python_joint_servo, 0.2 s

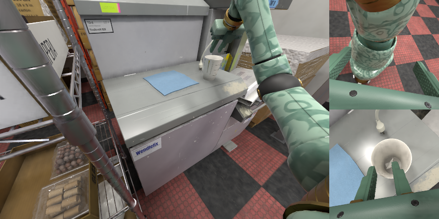R joints 104 54 -26 78 100 -145 -101, 654 -542 1007, 51 -28 -81, -46 -89 1, 28. L joints 71 146 -75 136 -71 122 -172, 153 354 874, -38 -75 -53, -91 40 9, 110. Torso joints 87. Camera 271 -43 1123, 67 -39 -63, -51 -86 0
right.servo_j([1.821, 0.935, -0.447, 1.367, 1.740, -2.527, -1.755])
right.gripper.move(0.028)
left.servo_j([1.235, 2.542, -1.309, 2.375, -1.239, 2.127, -3.010])
left.gripper.move(0.110)
torso.move(0.087)

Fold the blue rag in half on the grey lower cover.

right.servo_j([1.733, 1.022, -0.427, 1.560, 1.927, -2.522, -1.716])
